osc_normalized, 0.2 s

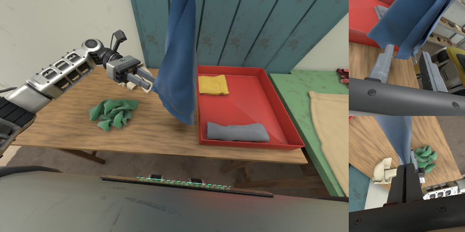R 366 11 1230, 0 21 -98, -94 34 8, 2. L 403 115 997, -34 -90 -26, -92 26 30, 40. Base. Head 5 58. Camera 109 6 1268, 53 5 -85, 9 -100 0

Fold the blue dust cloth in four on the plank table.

[0.000, 0.000, 0.000, 0.000, 0.000, 0.000, 0.94, -0.029, -0.084, -0.024, 0.000, 0.000, 0.000, 0.28, 0.000, 0.000, 0.000, 0.000, 0.000]
